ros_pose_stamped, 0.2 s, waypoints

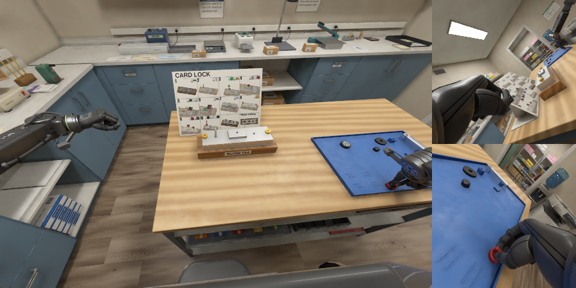R 341 -705 31, 0 -1 -100, 8 -100 1, 3, tips 13 31 104, 20 47 105, 6 45 105, -8 34 52, -17 33 47. L 597 319 171, 29 -62 -73, -24 69 -68, 0, tips 29 -54 85, 17 -35 54, 4 -34 54, -8 -32 49, -19 -32 46. Base. Head -5 48. Camera 131 -7 553, 67 -6 -74, -9 -100 0
right_pose: {position: {x: 0.3411, y: -0.7049, z: 0.0314}, orientation: {x: 0.999, y: 0.038, z: 0.001, w: 0.003}}
right_gripper: {position: 0.0026}
right_thumb: {thumb_x: 0.0130, thumb_y: 0.0308, thumb_z: 0.1040}
right_index: {index_x: 0.0201, index_y: 0.0467, index_z: 0.1048}
right_middle: {middle_x: 0.0061, middle_y: 0.0452, middle_z: 0.1051}
right_ring: {ring_x: -0.0081, ring_y: 0.0337, ring_z: 0.0516}
right_little: {little_x: -0.0173, little_y: 0.0327, little_z: 0.0466}
left_pose: {position: {x: 0.5972, y: 0.3193, z: 0.1709}, orientation: {x: -0.169, y: 0.915, z: -0.355, w: 0.094}}
left_gripper: {position: 0.0000}
left_thumb: {thumb_x: 0.0294, thumb_y: -0.0545, thumb_z: 0.0855}
left_index: {index_x: 0.0169, index_y: -0.0347, index_z: 0.0536}
left_middle: {middle_x: 0.0044, middle_y: -0.0340, middle_z: 0.0537}
left_ring: {ring_x: -0.0082, ring_y: -0.0318, ring_z: 0.0492}
left_little: {little_x: -0.0187, little_y: -0.0317, little_z: 0.0460}
base: {forward: 0.0000, left: 0.0000, turn_left: 0.000}
head: {pan: -0.086, tilt: 0.838}

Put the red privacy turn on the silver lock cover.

right_pose: {position: {x: 0.3403, y: -0.7043, z: 0.0374}, orientation: {x: 0.999, y: 0.038, z: 0.001, w: 0.003}}
right_gripper: {position: 0.0000}
right_thumb: {thumb_x: 0.0138, thumb_y: 0.0426, thumb_z: 0.0999}
right_index: {index_x: 0.0192, index_y: 0.0423, index_z: 0.1034}
right_middle: {middle_x: 0.0051, middle_y: 0.0386, middle_z: 0.1021}
right_ring: {ring_x: -0.0081, ring_y: 0.0337, ring_z: 0.0496}
right_little: {little_x: -0.0173, little_y: 0.0327, little_z: 0.0446}
left_thumb: {thumb_x: 0.0290, thumb_y: -0.0552, thumb_z: 0.0854}
left_index: {index_x: 0.0169, index_y: -0.0347, index_z: 0.0534}
left_middle: {middle_x: 0.0044, middle_y: -0.0340, middle_z: 0.0536}
left_ring: {ring_x: -0.0084, ring_y: -0.0320, ring_z: 0.0497}
left_little: {little_x: -0.0183, little_y: -0.0312, little_z: 0.0459}
base: {forward: 0.0000, left: 0.0001, turn_left: 0.000}
